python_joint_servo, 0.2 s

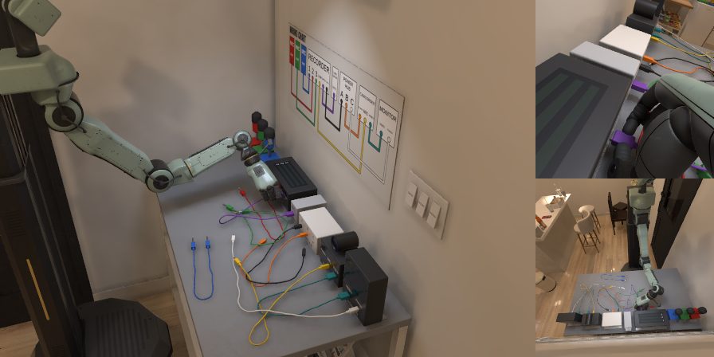R joints -7 34 73 -40 -92 97, 769 -52 828, 35 -2 -94, -1 -100 2, 4, tips 24 39 129, 24 70 130, 8 54 76, -14 52 67. Torso joints 566. Base. Camera 241 -1566 1894, 26 81 -52, 95 -32 -1
arm.servo_j([-0.127, 0.602, 1.273, -0.707, -1.610, 1.697])
arm.gripper.move(0.004)
arm.move_thumb(0.024, 0.039, 0.129)
arm.move_index(0.024, 0.070, 0.130)
arm.move_middle(0.008, 0.054, 0.076)
arm.move_ring(-0.014, 0.052, 0.067)
torso.move(0.566)
base.move(0.000, 0.000, 0.000)

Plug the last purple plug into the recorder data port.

arm.servo_j([-0.125, 0.619, 1.243, -0.705, -1.600, 1.704])
arm.gripper.move(0.000)
arm.move_thumb(0.028, 0.055, 0.121)
arm.move_index(0.028, 0.054, 0.120)
